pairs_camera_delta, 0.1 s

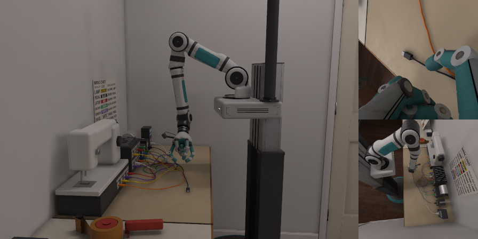R 7 201 1592, -8 83 -56, 66 47 59, 38, tips 0 26 110, 27 -9 141, -16 -18 76, -18 25 142, -27 -9 146. Base. Camera 561, 0 -99 -15

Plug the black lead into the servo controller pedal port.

position x=+15 y=+23 z=-48 rotation rx=+0.6 ry=-6.7 rz=-1.1 grip=+2 thumb thumb_x=+0 thumb_y=+2 thumb_z=-4 index index_x=+2 index_y=+0 index_z=+1 middle middle_x=+0 middle_y=+0 middle_z=+2 ring ring_x=-1 ring_y=+2 ring_z=+1 little little_x=+0 little_y=+0 little_z=+0
